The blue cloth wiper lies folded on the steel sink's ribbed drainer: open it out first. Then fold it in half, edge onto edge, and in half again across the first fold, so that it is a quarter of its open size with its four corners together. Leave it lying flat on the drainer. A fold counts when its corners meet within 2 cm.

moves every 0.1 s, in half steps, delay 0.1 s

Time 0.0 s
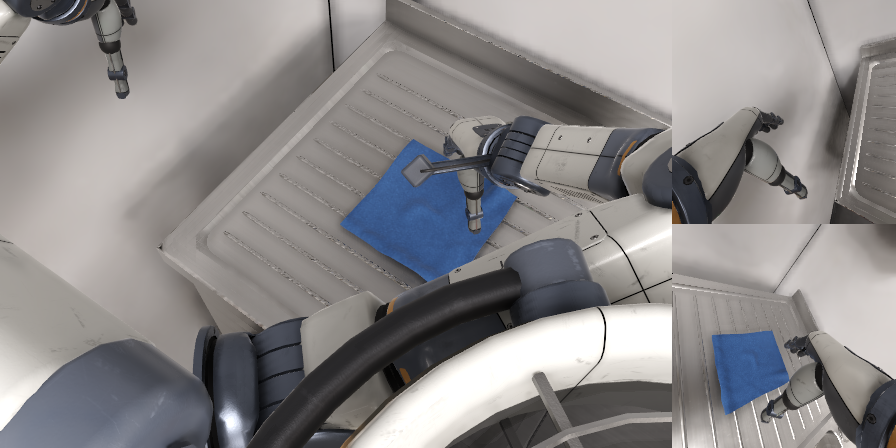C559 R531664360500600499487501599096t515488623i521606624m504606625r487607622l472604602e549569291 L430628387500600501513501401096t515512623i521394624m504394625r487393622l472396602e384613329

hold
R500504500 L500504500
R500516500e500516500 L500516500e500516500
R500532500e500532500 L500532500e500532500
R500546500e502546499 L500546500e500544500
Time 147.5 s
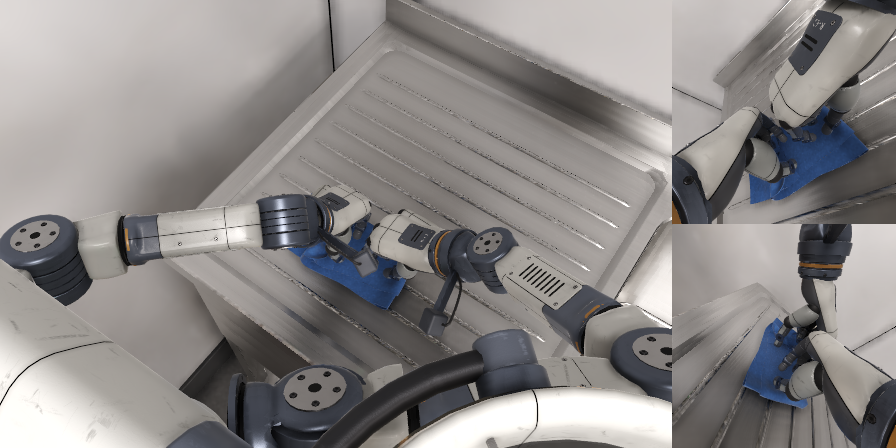C559 R505702350479597515421474556002t515535624i516559625m506544575r490540566l479539559e557624282 L494701361499600500443500418017t515476624i515431625m507456575r490460566l479461559e413647327

R498504501
Rt500499500
R500502500
hold
Rt500498501
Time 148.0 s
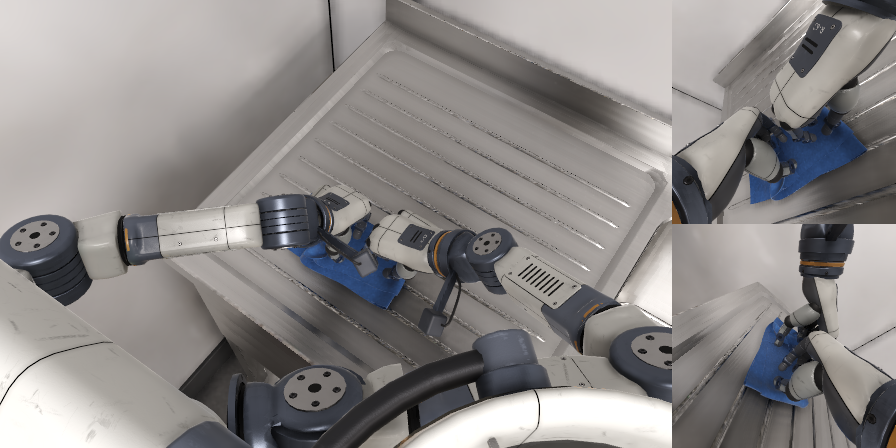C559 R505702350479597515421474556001t515535624i516559625m506544575r490540566l479539559e557624283 L494701361499600500443500418017t515476624i515431625m507456575r490460566l479461559e413646327

hold
L500504500
R500502500 L501508502
L501510502
R500504500 L500510500
Rt501497501 L500510500
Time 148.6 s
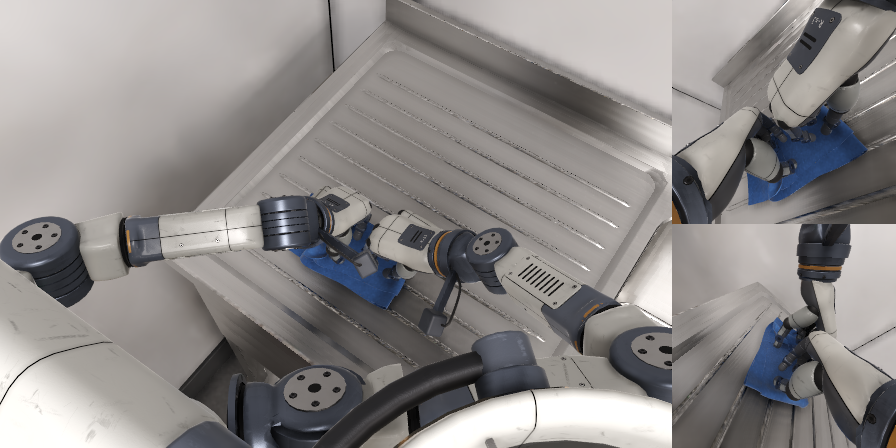C559 R505702350479597515421474556001t515535624i516559625m506544575r490540566l479539559e557624283 L494702361500600500443500418017t515476624i515431625m507456575r490460566l479461559e413647326

L498510501e498516494
L498512501499502498500e498520494
Rt501496501 L500500500500500500500t501500500i500500501e499492503
hold
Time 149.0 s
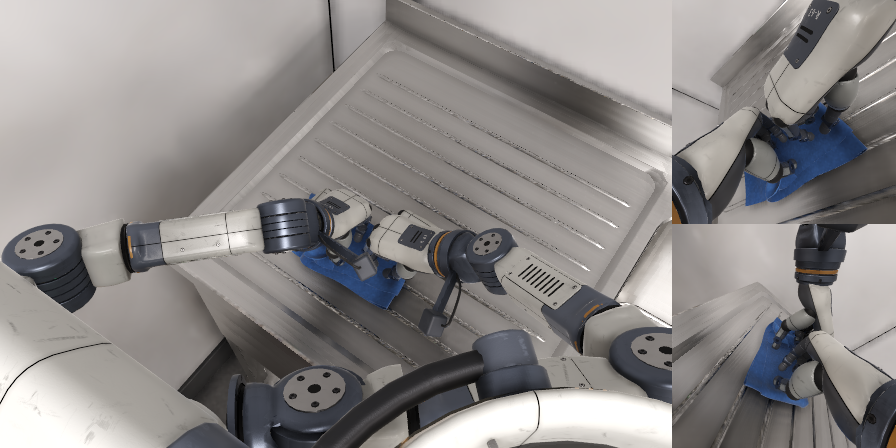C559 R505702350479597515421474556001t515535624i516559625m506544575r490540566l479539559e557624283 L494703361500600500443500418017t514476624i515431625m507456575r490460566l479461559e413650325

Lt501500500
hold
Rt500495501
hold
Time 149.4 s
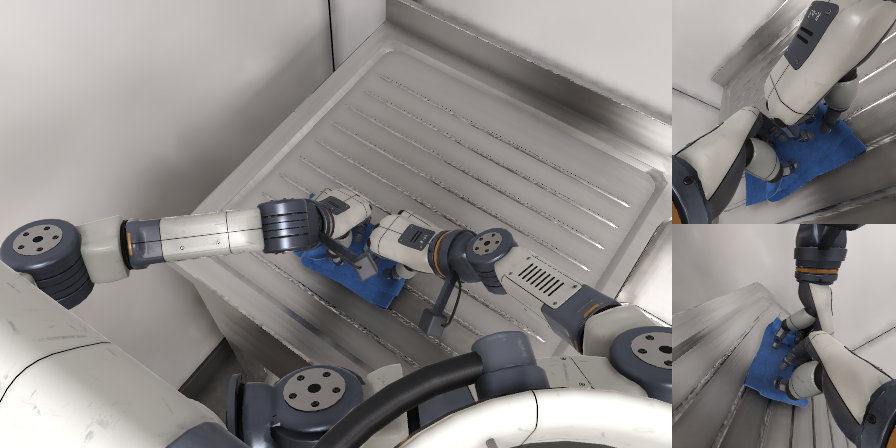C559 R505702351479597515421474556001t515535624i516559625m506544575r490540566l479539559e557624283 L494703361500600500443500418017t515476624i515431626m507456575r490460566l479461559e413648326

L497502502
L490500507501500497500i500500499
Rt500495501 L485500513
L480502516
R500502500 L476502519t499500500
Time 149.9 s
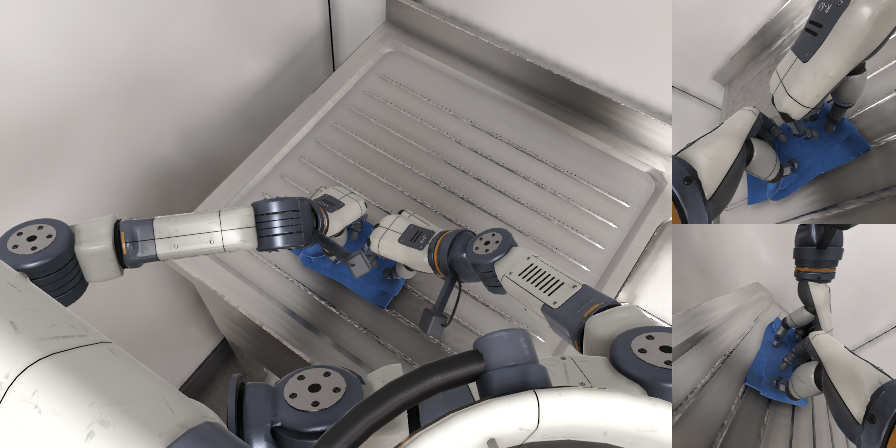C559 R505702351479597515421474556002t515535624i516559625m506544575r490540566l479539559e557624283 L492703362501600501443501418017t516476624i515431625m507456575r490460566l479461559e410648327

L473500521
R500504500 L473500524t498497500i500501500
Rt500495501 L471502525t499493498i501505499m500500497r500500498l500500498
L471502525t500491498i501508499r500500497
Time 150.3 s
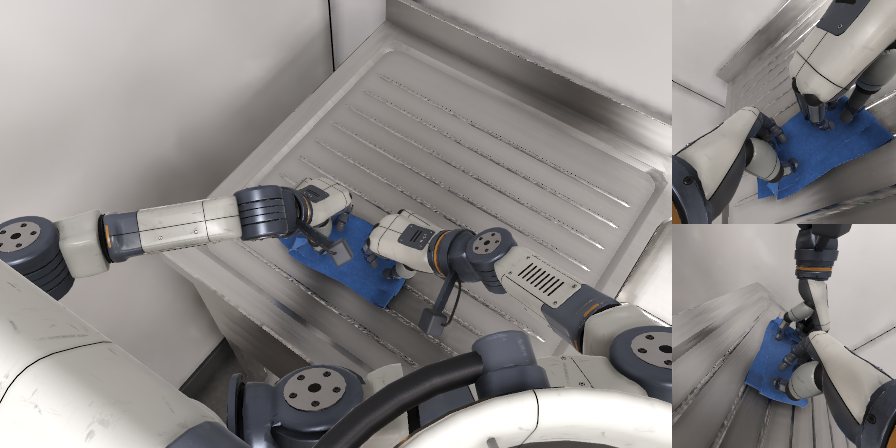C559 R505702351479597515421474556002t515535624i516559625m506544575r490540566l479539559e557624283 L487703366501600501443501418016t516475624i515431625m507456575r490460566l479461559e406648327

L472500522t499494499i500505499m500500497l501500497
L472500522t500499500i500501500m500500497r500500497
Rt500495501 L473500521t499502501m500500497r500500497l500500498
L473502524i500498501m500500497r500499498
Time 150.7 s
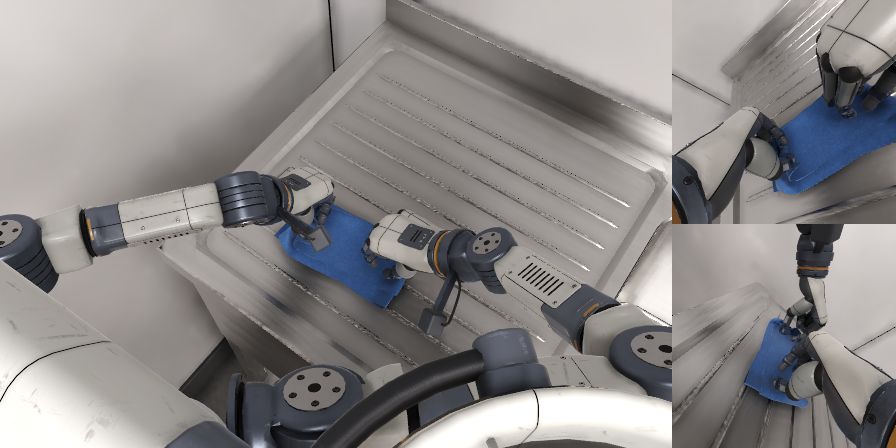C559 R505702351479597515421474556002t515534624i516559625m506544575r490540566l479539559e557624283 L480703371501600501443501418005t516468623i516437624m507456571r490460563l479461557e402648328

L474500523t499502501i499498501m500500499l500499499
L472500522m500500501r500499501
L473500521r500500502l500500501
L475498520m500500502l500501502
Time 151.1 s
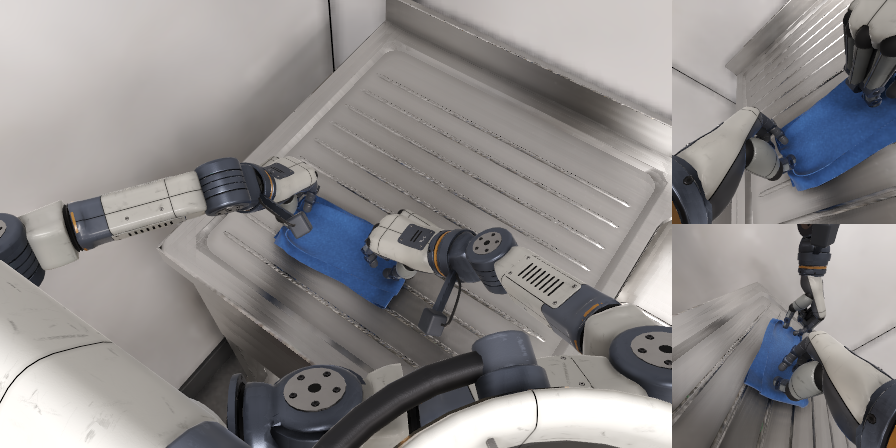C559 R505702351479597515421474556002t515535624i516559625m506544575r490540566l479539559e557624283 L474703376501600501443501418009t516470624i515435625m507456569r490459561l479460555e398647328

Rt500494501 L475494520m499500502r500500502
L480486516l500500502
L483476514t500505500i500496500m500500502r499500502l500500502
L486466512m500500502e487476506
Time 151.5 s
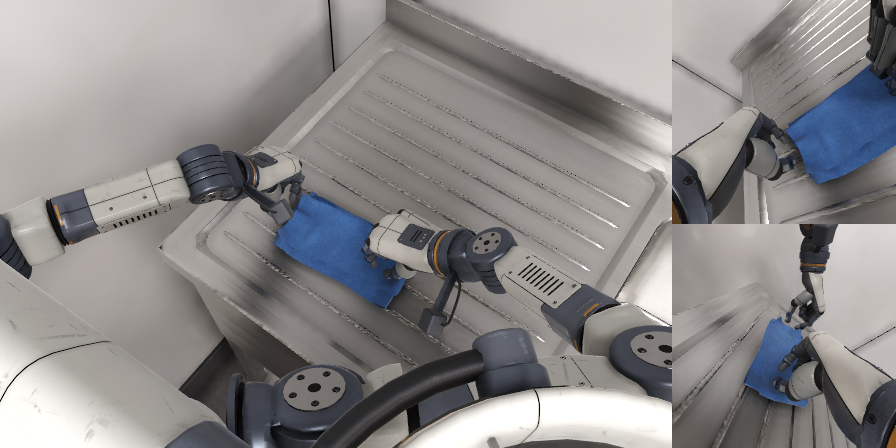C559 R505702351479597515421474556003t515534624i516559625m506544575r490540566l479539559e557624283 L469701380501600501443501418009t515470624i515435625m506457571r491459563l479461557e394646328

L488462511t500505500m500500502r500500502e487474506
L493470507m500500502l501500501e491480504
Rt499496501 L496482505r500500501
hold
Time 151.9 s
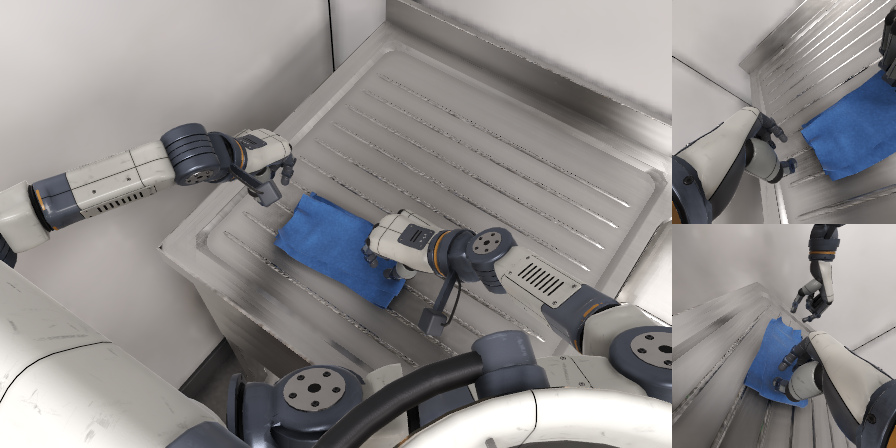C559 R505702351479597515421474556003t515534624i516559625m506544575r490540566l479539559e557624283 L466693382501600501443501418017t515476624i515431625m506457574r490459565l479461559e392641330

Lr500501501
hold
L508502494t500508500i500493500
L522504480
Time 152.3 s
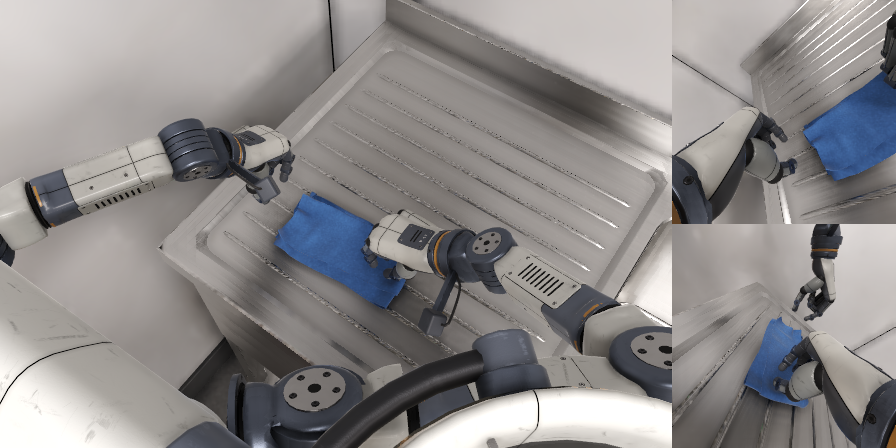C559 R505702351479597515421474556003t515534624i516559625m506544575r490540566l479539559e557624283 L467693382501600501443501418019t515477624i515430625m506457574r490460566l479461559e392641330

L533506470
L537510469
L535518473
R500502500 L532528476
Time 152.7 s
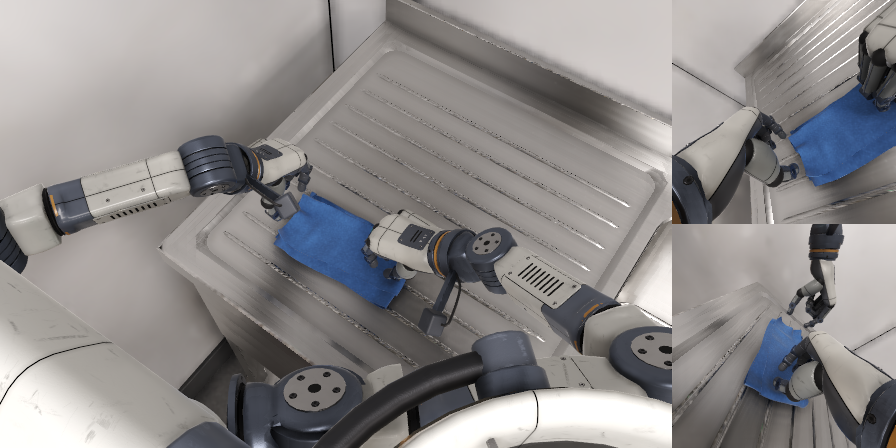C559 R505702351479597515421474556003t515534624i516559625m506544575r490540566l479539559e557624283 L473695376501600501443501418028t515483624i515424625m506457574r490460566l479461559e395642329

Rt500497502 L520532484
R500504500 L509528492502500499500
L500518500
R500504500 L498510501
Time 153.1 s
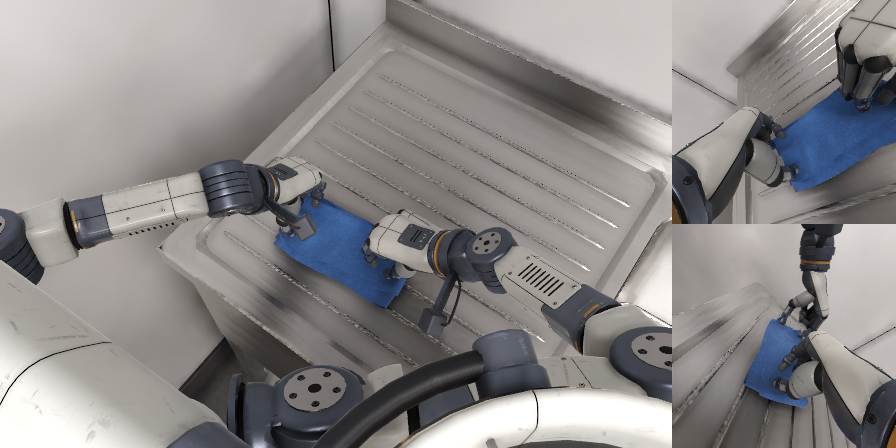C559 R505702350479597515421474556002t515534625i516559625m506544575r490540566l479539559e557624283 L477701373501600502443502418028t515484624i515424625m506457574r490460566l479461559e398646328

R500504500t500496500
R500502500
hold
hold
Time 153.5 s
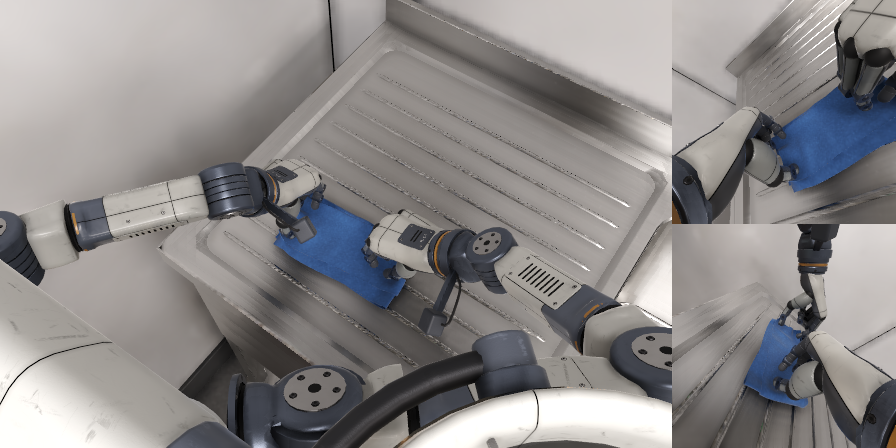C559 R505702350479597515421474556003t515534625i516559625m506544575r490540566l479539559e557624283 L477702373501600502443502418028t515484624i515424625m506457574r490460566l479461559e398646328

L499502503
R500504500 L499506503
Rt500497500 L500508500
L500508500
R500502500 L501510502498502501500
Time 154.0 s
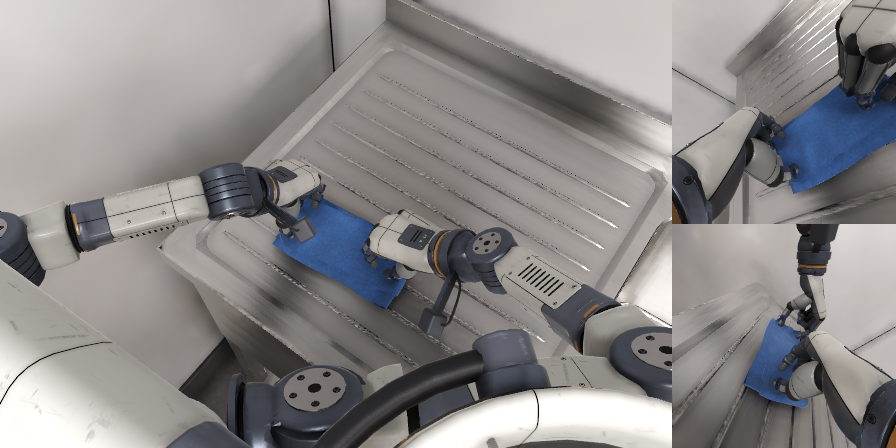C559 R505702350479597515421474556003t515534624i516559625m506544575r490540566l479539559e557624283 L477703374501600502443502418028t515484624i515424625m506457574r490460566l479461559e399647328

Rt501498501 L501510502
L500500500500500500500t501499500
hold
Lt501498501i500499501
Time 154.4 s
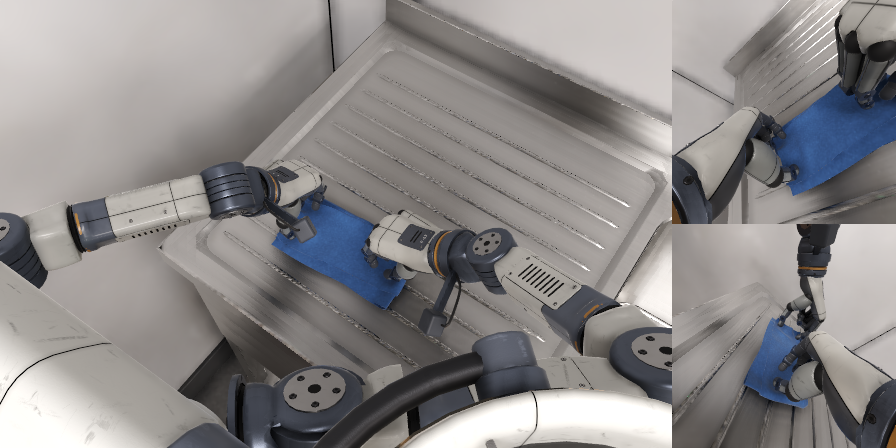C559 R505702350479597515421474556003t515534624i516559625m506544575r490540566l479539559e557624283 L477703374501600501443501418029t515484624i515424625m506457574r490460566l479461559e399647328

hold
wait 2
R500504500 L498502501t501508500i500491499
L495500503t501513499i500488499
Rt500498500 L492500503499498503500t500515499
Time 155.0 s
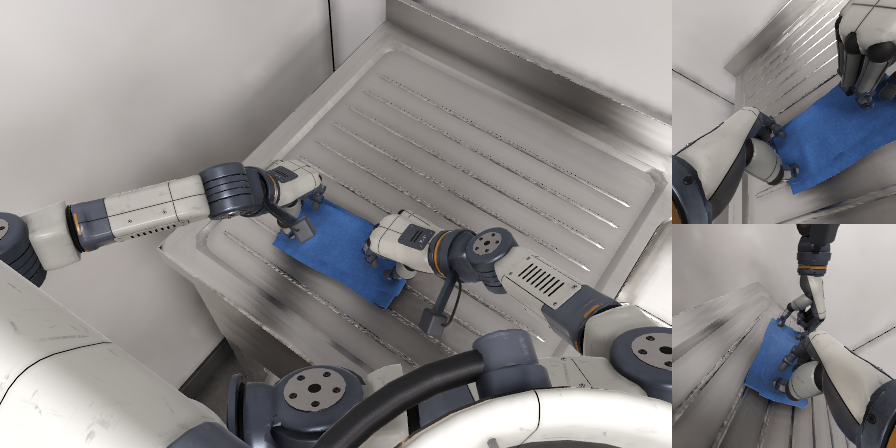C559 R505702350479597515421474556003t515534624i516559625m506544575r490540566l479539559e557624283 L477703374501600501443502418029t515483625i515422626m506457574r490460566l479461559e399647328

L491500504t500513499i500494500
R500502500 L493500505500500500500t499507499i499496500
Rt500498501 L492500506t499499500
L492500506t499498500i499499500
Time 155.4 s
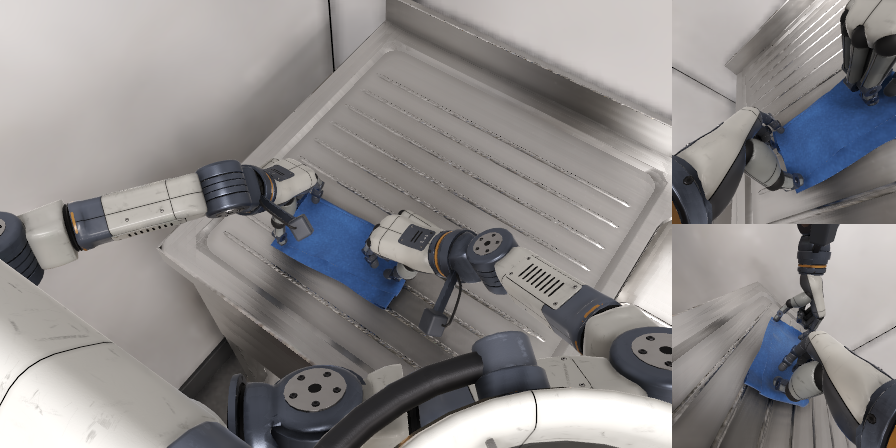C559 R505702350479597515421474556002t515534624i516559625m506544575r490540566l479539559e557624283 L475703375500600501443501418050t515499624i515411625m506457574r490460566l479461559e397647328

R498502501 L493500505t500493501i500506500r500500499
L493500505t501490501i501511500m500500497r500500497l500500498
L492500506t501487500i501513500
Rt500497501 L493500505t500491500m500500497r500500497l501500497
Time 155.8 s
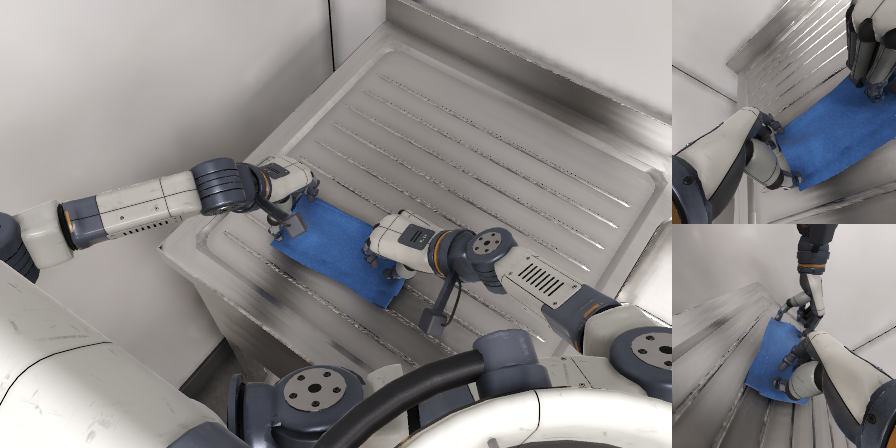C559 R505702351479597515421474556002t515535624i516559625m506544575r490540566l479539559e557624283 L473703375500600501443501418042t515493625i515416625m506457574r490460566l479461559e397647328

Lt500494500i500505500m500500497r500500497
L498502501t500496500i500503500m500500497r500500497l500500498
Li499502500m500500497l500500498
Li499502500r500499499l500499499
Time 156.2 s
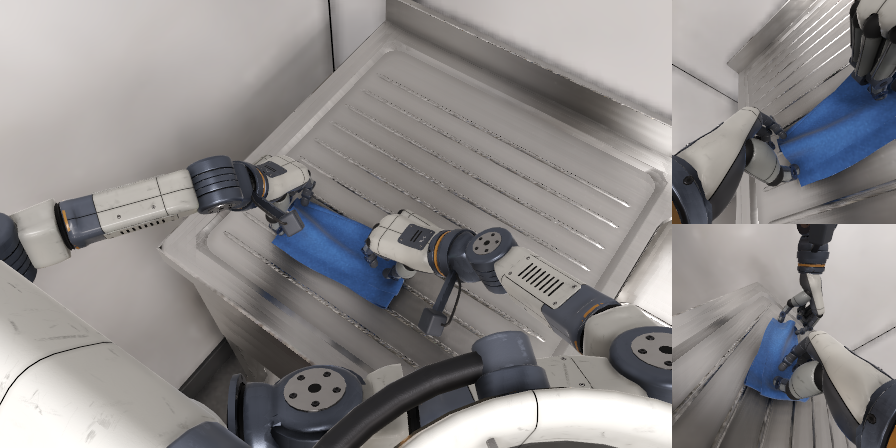C559 R505702351479597515421474556002t515535625i516559625m506544575r490540566l479539559e557624283 L472703376500600501443501418027t516483625i516425625m506456569r490460561l479461556e396647328

Rt499496500 Lm500500501
Lt500498500i500502500m500500502r500499501l500500501
Lm500500503r499500502l500500502
Ll500501502
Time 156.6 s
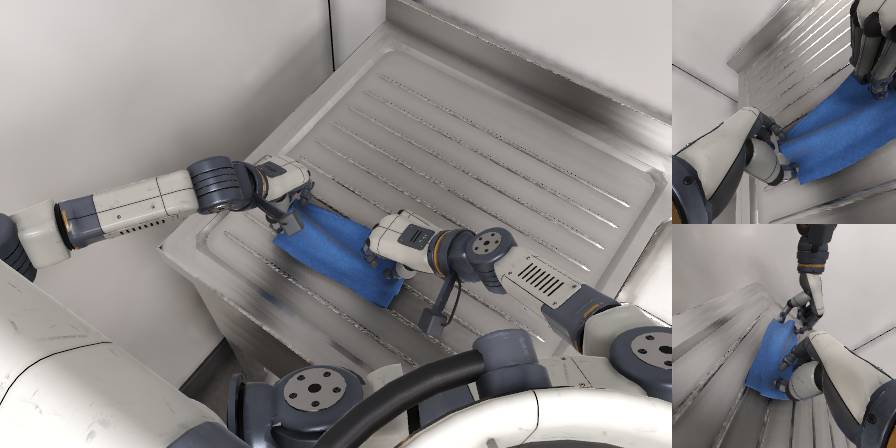C559 R505702351479597515421474556002t515534624i516559625m506544575r490540566l479539559e557624283 L472703376500600501443501418024t516481624i516428625m506457570r490460563l479460557e396647328

Rt500496501 L500500500m500500502r500500502
R500504500 Lt499499500
L498496501l500500501
R500502500 L497488502m500500501r500500501
L492478506i500501500
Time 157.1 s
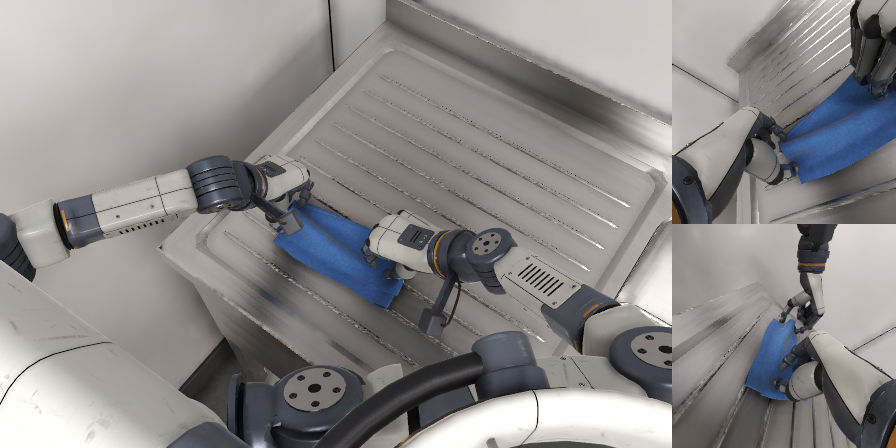C559 R505702351479597515421474556002t515534624i516559625m506544575r490540566l479539559e557624283 L472702376500600501443501418023t515480624i516428625m506457572r490460564l478461558e395646328

L488472508t500499500
L480466514t500501500i499498500m500500502r500500502l500500502
L471462518t500512500i499486500
Rt500496502 L462460522t500514500i500485500
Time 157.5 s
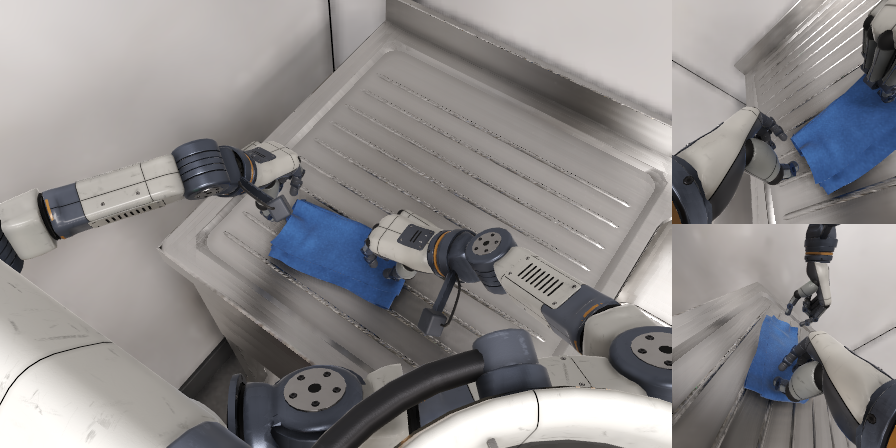C559 R505702351479597515421474556002t515534624i516559625m506544575r490540566l479539559e557624283 L468694379500600501443501418026t515482625i515425626m506457574r490460566l478461559e392643329

L460466523i500487500
L471478518l501500500
Rt500496501 L488492508i500498500
hold
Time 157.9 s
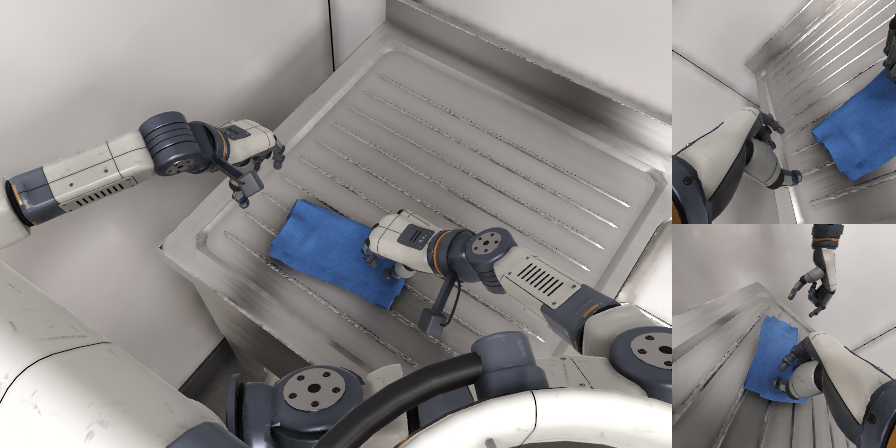C559 R505702351479597515421474556002t515534625i516559625m506544575r490540566l479539559e557624283 L461689382500600501443501418044t515494625i515412626m506457574r490460566l479461560e387640329

hold
R494474502498510497500 L487492495500508500500
R486450505497518495500 L472484490500516500500
R476456507496518498500t500500499 L470482489500516500500
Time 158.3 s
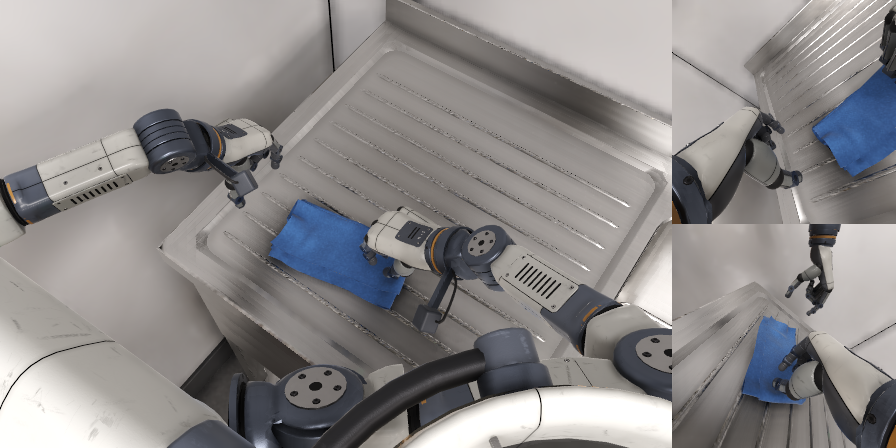C559 R504698351481597515424476560005t515532625i516559625m506544575r490540566l479539559e557623282 L460688381500600501440501420045t515494624i515412625m506457574r490460566l479461560e386640329

R467480508496512498500t500503499 L479488490500514500500
R462490509496510498500 L483492493500512500500
R460492508497510499500 L481492494498510501500e477490494
R460492508497512499500 L480490492497510499500e481488496
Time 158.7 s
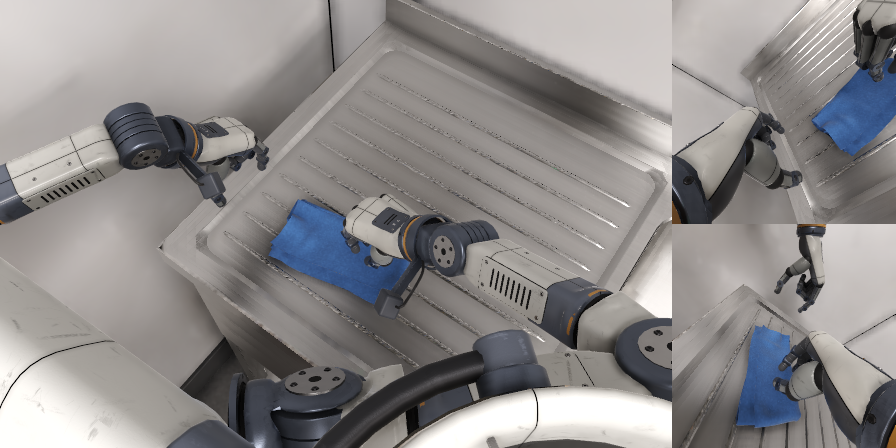C559 R497694352485598513429480568003t515534625i516559625m506544575r490540566l479539559e557621283 L455685379500600501432501427045t515494624i515412625m506457574r490460566l479461560e379639328

R459496511496512498500 L482490491500510500500
R460496513496512498500 L482492491500512500500
R451496514496516498500 L475490488500514500500
R439498518495520496500 L467488484500518500500
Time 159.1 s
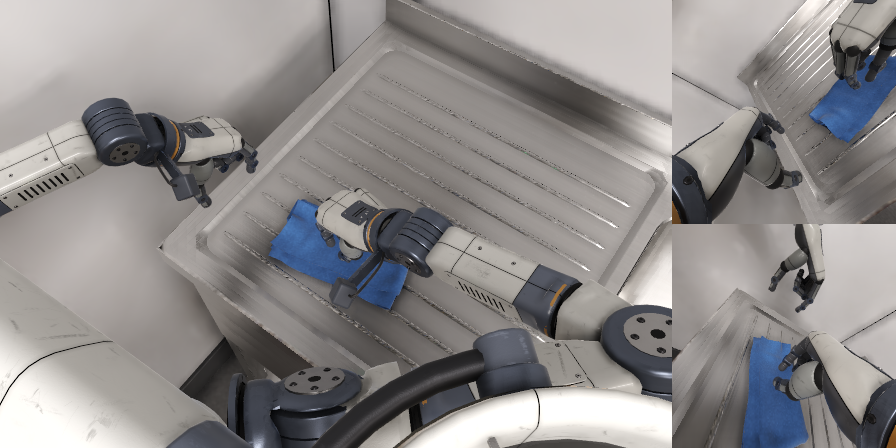C559 R487693355489599512436484575003t515534625i516559625m506544575r490540566l479539559e556628290 L449683377500600501425501434045t515494624i515412625m506457574r490460566l479461560e373637326

R432500521495522496500e477574558 L463488482498520501500
R430502522495522496500e464586561 L463492482497520499500
R432510521494522495500 L463492482499520498500
R436514520494522495500 L465492481500520500500
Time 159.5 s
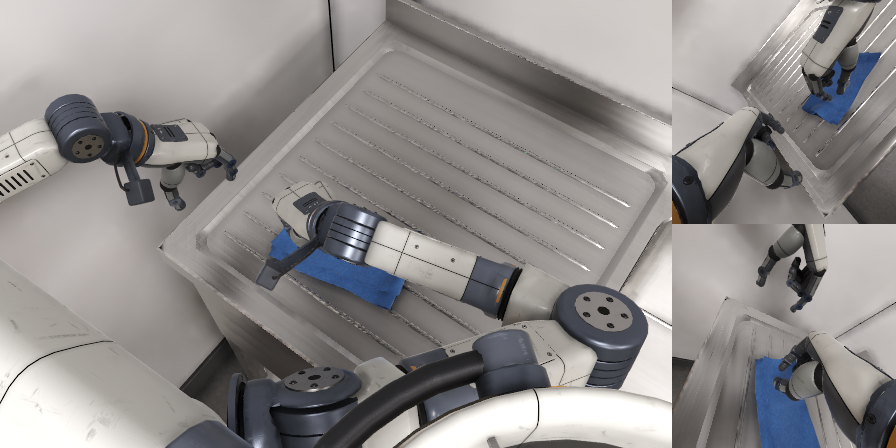C559 R474693358493599509447488584003t515534625i516559625m506544575r490540566l479539559e552640299 L442681373501600500417501444045t515494624i515412625m506457574r490460566l479461560e367636323

R451520514495518496500 L470492484498516501500
R476526507498512497500 L479494488498512501500
R493522500498506497500 L488496494500508500500
R499510498499502498500
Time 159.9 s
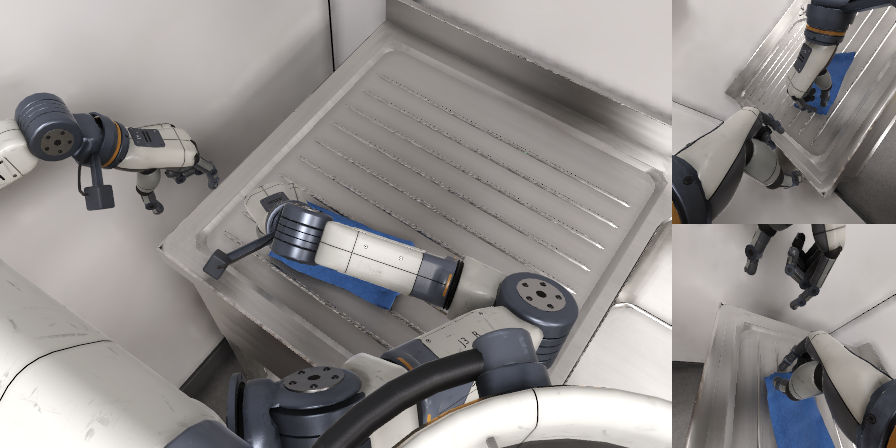C559 R466698361497600507457493590003t515534625i516559625m506544575r490540566l479539559e541654309 L437679370500600500411500454045t515494624i515412625m506457574r490460566l479461560e362636320

hold
R500500500
hold
R502502499
R503506498501500502500
R503508498504500502500
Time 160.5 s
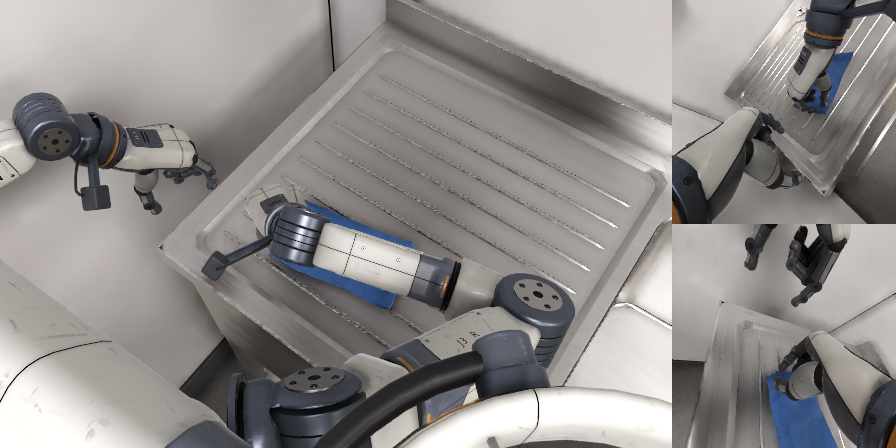C559 R466699361497600507458493590003t515534625i516559625m506544575r490540566l479539559e541654309 L436679370500600500411501454045t515494624i515412625m506457574r490460566l479461560e361636320

R504508499
R504508499503500501500
R504508499502498503500
R502508499
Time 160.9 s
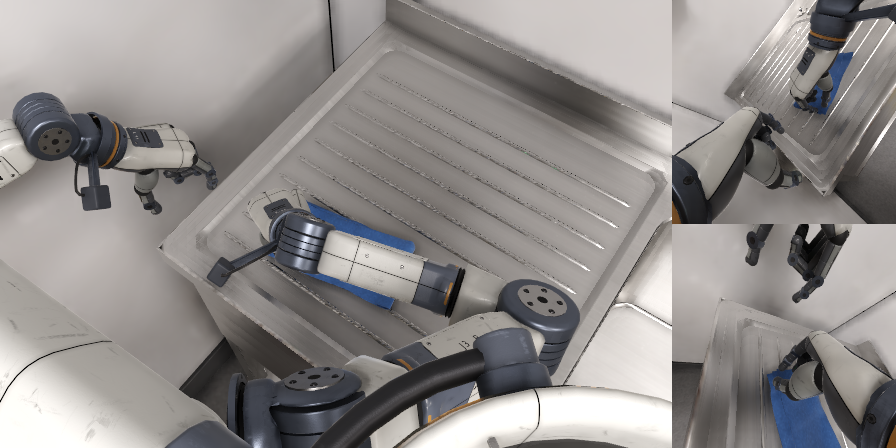C559 R467701361496600509457490590003t515534625i516559625m506544575r490540566l479539559e542654307 L436679370500600500411501454045t515494624i515412625m506457574r490460566l479461560e361636320

R500508500
R500510500
R500510500
R500510500
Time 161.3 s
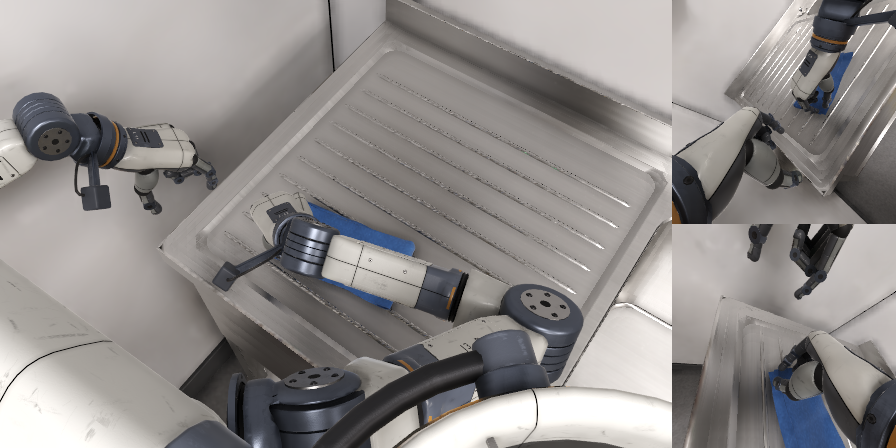C559 R467702361495599509457490590003t515534625i516559625m506544575r490540566l479539559e543655306 L436679370500600500411501454045t515494624i515412625m506457574r490460566l479461560e361636320

R499512498
R500500500
hold
Rt501499500
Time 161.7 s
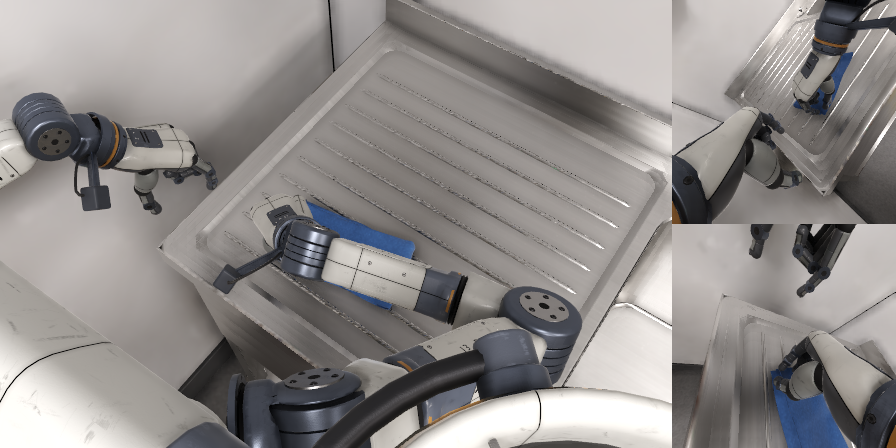C559 R467703360495599509457490590002t514535624i516559625m506544575r490540566l479539559e542655306 L436679370500600501411501454045t515494624i515412625m506457574r490460566l479461560e361636320

hold
hold
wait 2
R499492498502502499500
R501482497
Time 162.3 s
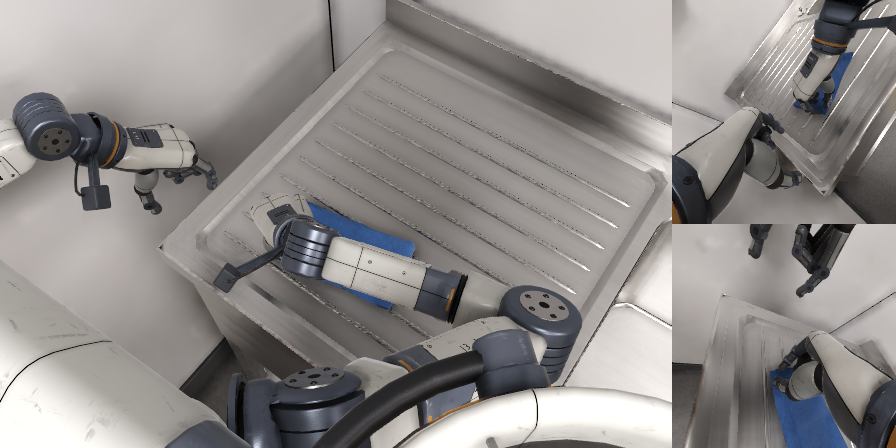C559 R467703361495599509457490590002t515534624i516559625m506544575r490540566l479539559e542655306 L436679370500600500411501454045t515494624i515412625m506457574r490460566l479461560e361636320

R503470498
R511464495
R520458491499496498500
R531456486496492498500
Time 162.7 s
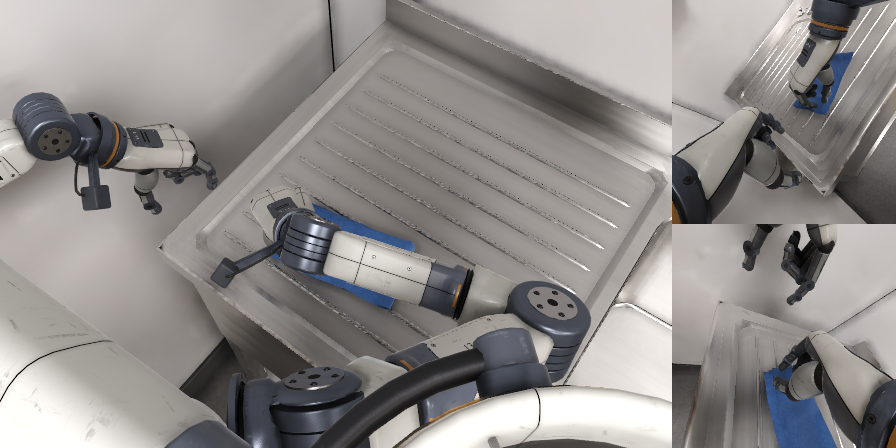C559 R468696359496599510457489590002t515534624i516559625m506544575r490540566l479539559e544653306 L436679370500600500411501454045t515494624i515412625m506457574r490460566l479461560e361636320

R538464481496490498500
R538474481496488498500
R524488489497492499500
hold
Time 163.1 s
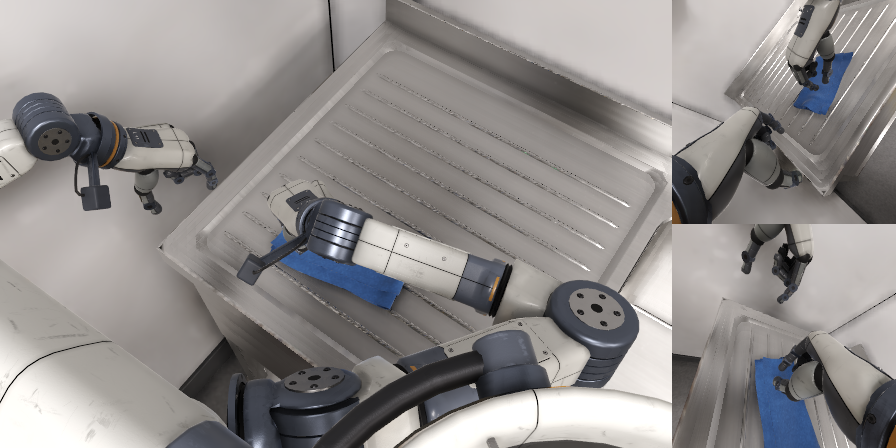C559 R476689355497600507450492586002t515534624i516559625m506544575r490540566l479539559e551641300 L436679370500600500411501454045t515494624i515412625m506457574r490460566l479461560e361636320

hold
R500500500
R506498501t500493500i499507500
R533488506t500481500i499519500
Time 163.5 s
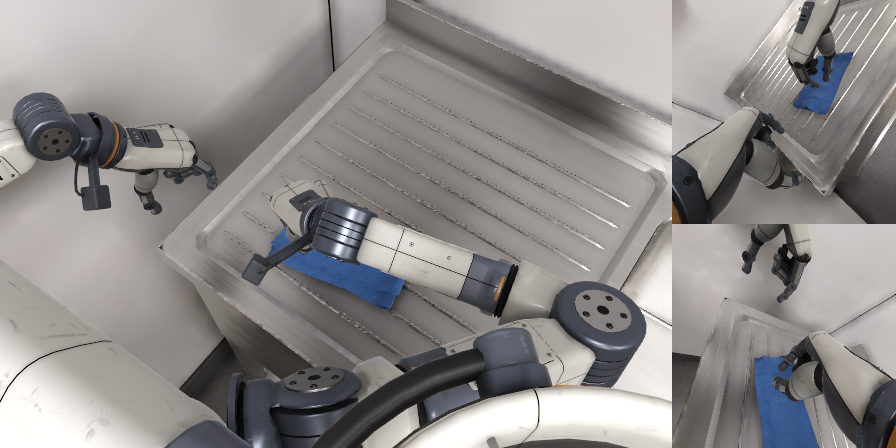C559 R476689355497600507450493586003t515534624i516560625m506544575r490540566l479539559e551641300 L436679370500600500411501454045t515494624i515412625m506457574r490460566l479461560e361636320

R562476513t500479500i500521500
R577470513t500484500i500516500
R580472510
R581480505
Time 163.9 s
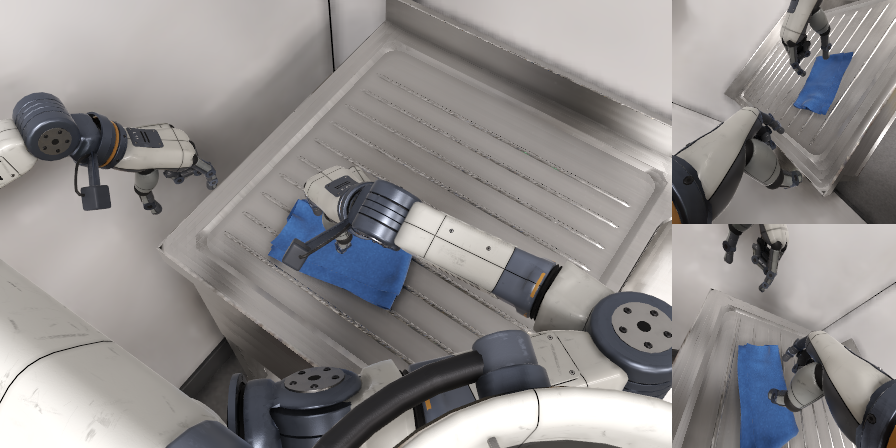C559 R490684358496600507450493586034t515514624i515581625m506544575r490540566l479539559e555630293 L436679370500600500411501454045t515494624i515412625m506457574r490460566l479461560e361636320

R584486498499500498500
R585490493
R585492490
R585494485e494458456
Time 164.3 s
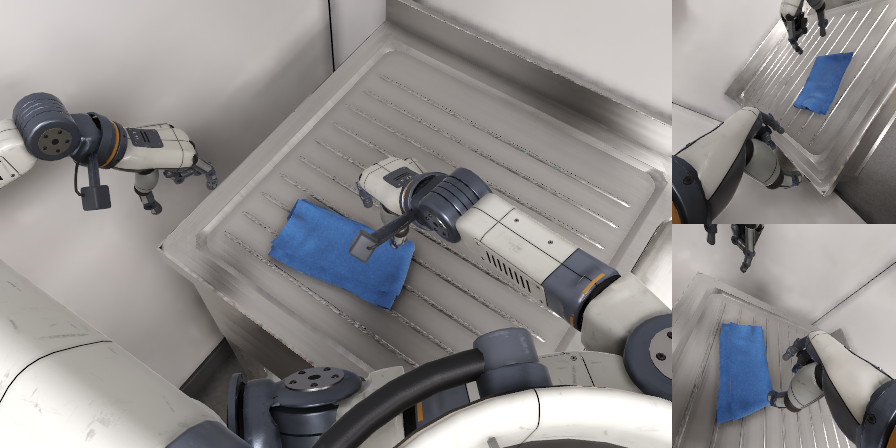C559 R507681357497600506450493586036t515512624i515582625m506544575r490540566l479539559e557616282 L436679370500600500411501454045t515494624i515412625m506457574r490460566l479461560e361636320

R586494484e495474457
R583494486e497494461
R582496485e499508464
R581498483499498498500
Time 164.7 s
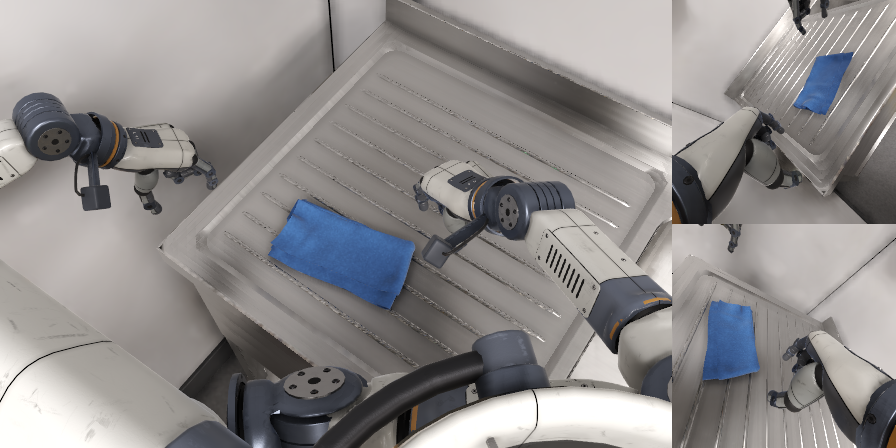C559 R526680354496600506450493586036t515512624i515582625m506544575r490540566l479539559e556610272 L436679370500600500411501454045t515494624i515412625m506457574r490460566l479461560e361636320

R582496485
R563498488
R545498491499500498500
R521500495
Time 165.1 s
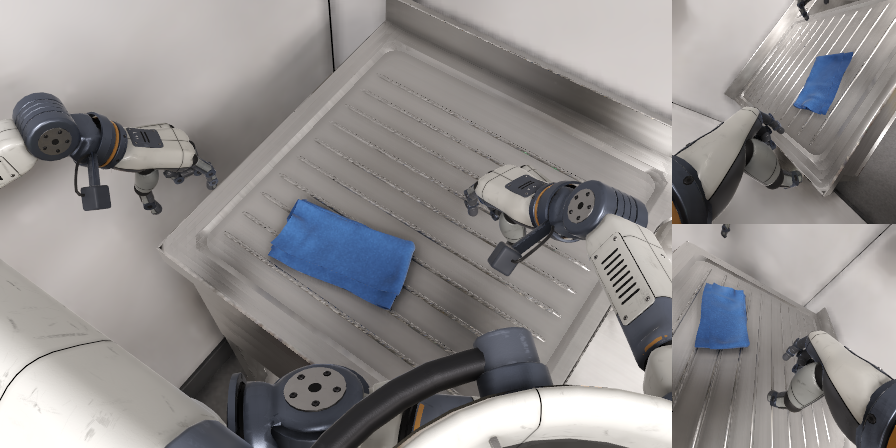C559 R541679352496600506449493586036t515512624i515582625m506544575r490540566l479539559e556612267 L436679370500600500411501454045t515494624i515412625m506457574r490460566l479461560e361636320

hold
hold
hold
hold
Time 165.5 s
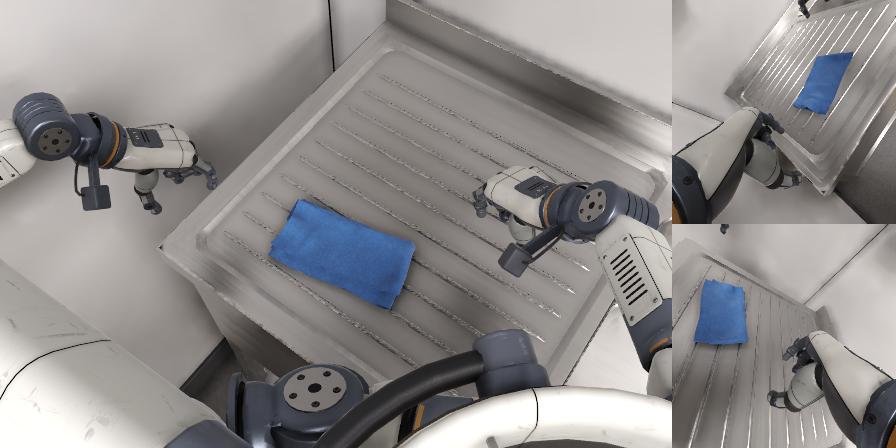C559 R542679351497600506449493586036t515512624i515582625m506544575r490540566l479539559e556612266 L436679370500600500411501454045t515494624i515412625m506457574r490460566l479461560e361636320

R500500500
hold
hold
hold
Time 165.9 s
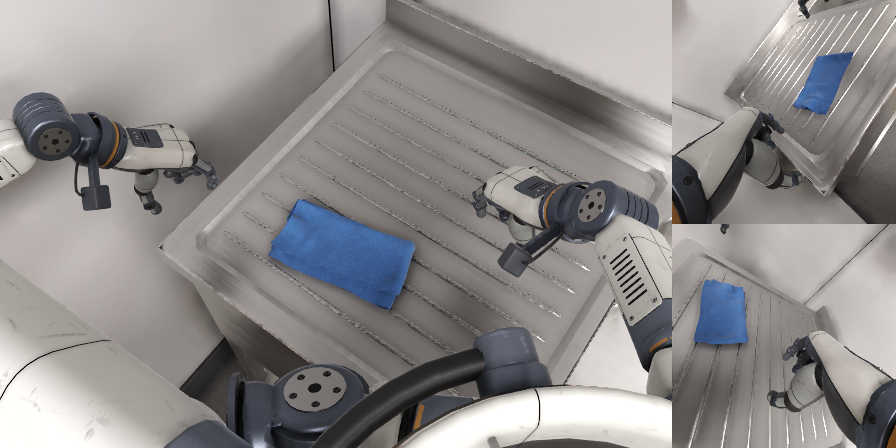C559 R542679351497600506449493586036t515512624i515582625m506544575r490540566l479539559e556612266 L436679370500600500411501454045t515494624i515412625m506457574r490460566l479461560e361636320

hold
hold
hold
hold
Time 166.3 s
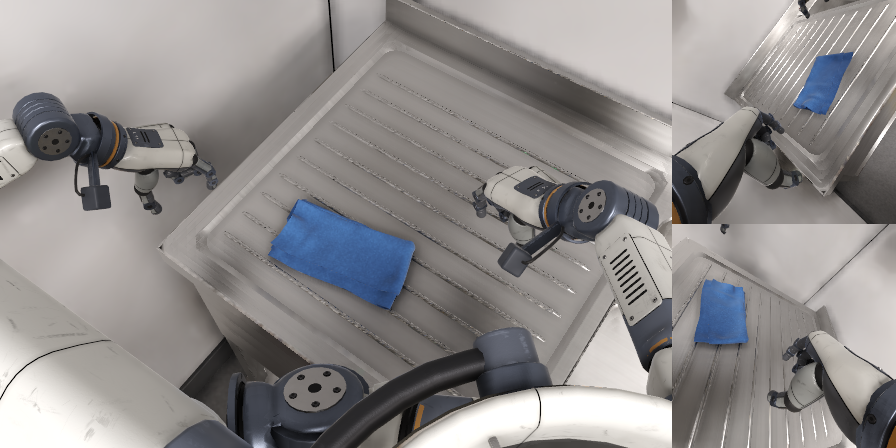C559 R542679351497600506449493586036t515512624i515582625m506544575r490540566l479539559e556612266 L436679370500600500411501454045t515494624i515412625m506457574r490460566l479461560e361636320

done
